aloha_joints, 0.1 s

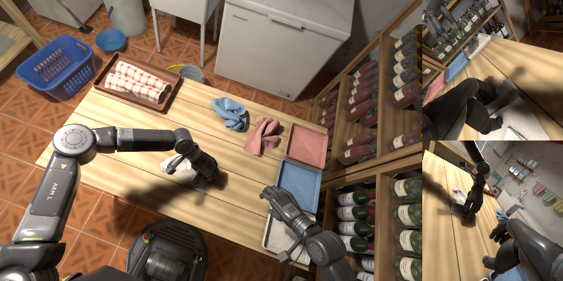R joints 80 86 -82 121 101 -40 -17, 403 -275 141, 14 16 -98, 67 71 21, 40, tips 15 19 124, 21 75 125, 4 74 125, -12 74 121, -27 77 109. L joints 88 21 -106 82 119 -47 -55, 452 -19 17, 1 3 -100, 18 98 3, 45, tips 15 -17 124, 21 -77 125, 4 -77 125, -12 -78 121, -28 -80 109. Torso joints 330. Base. Camera 251 -48 858, 39 5 -92, 34 -93 9
[1.531, 0.362, -1.854, 1.425, 2.073, -0.823, -0.952, 0.47, 0.015, -0.017, 0.124, 0.021, -0.077, 0.125, 0.004, -0.077, 0.125, -0.012, -0.078, 0.121, -0.028, -0.080, 0.109, 1.393, 1.497, -1.435, 2.120, 1.758, -0.692, -0.305, 0.42, 0.015, 0.019, 0.124, 0.021, 0.075, 0.125, 0.004, 0.074, 0.125, -0.012, 0.074, 0.121, -0.027, 0.077, 0.109, 0.330, 0.000, 0.000, 0.000]

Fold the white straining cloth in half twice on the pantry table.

[1.534, 0.367, -1.856, 1.428, 2.072, -0.832, -0.949, 0.47, 0.015, -0.017, 0.124, 0.022, -0.077, 0.125, 0.004, -0.076, 0.126, -0.012, -0.078, 0.122, -0.028, -0.080, 0.109, 1.394, 1.496, -1.435, 2.119, 1.757, -0.692, -0.303, 0.42, 0.015, 0.019, 0.124, 0.021, 0.075, 0.125, 0.004, 0.074, 0.126, -0.012, 0.074, 0.121, -0.027, 0.077, 0.109, 0.330, 0.000, 0.000, 0.000]
